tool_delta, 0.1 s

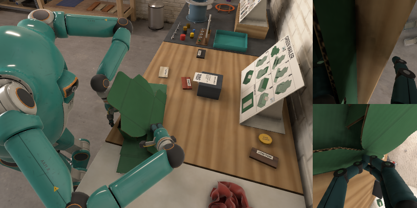R 4 688 555, -23 52 83, -13 -86 50, 0, tips 0 -1 143, 12 1 145, -12 0 145. L -126 752 653, 36 93 -5, -92 37 13, 126, tips 0 75 145, 12 -72 147, -12 -72 147. Base. Camera 742, 1 70 72, 100 -1 0

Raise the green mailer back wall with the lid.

R503498502502499499501t500512493i500488494m500489494 L499502503497500500500t500501500i500502501m500503501 B500500500
